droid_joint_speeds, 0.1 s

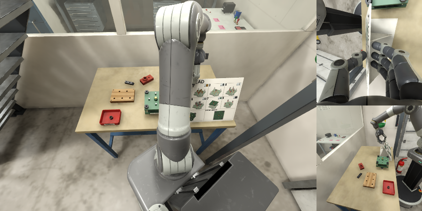R joints 29 30 -30 90 -29 106 -59, 328 -383 259, -35 25 -90, 74 -52 -43, 11, tips 0 -19 176, 30 15 178, 0 16 178, -30 16 178. Torso joints 816. Base. Head -36 55. Camera -2 114 795, 46 -34 -82, -59 -81 0

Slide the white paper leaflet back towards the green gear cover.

[0.00, 0.00, 0.00, 0.00, 0.00, 0.00, 0.00, 0.80, 0.000, 0.000, 0.000, 0.000, 0.000, 0.000, 0.000, 0.000, 0.000, 0.000, 0.000, 0.000, 0.000, 0.000, 0.000, 0.00, 0.00, 0.00]
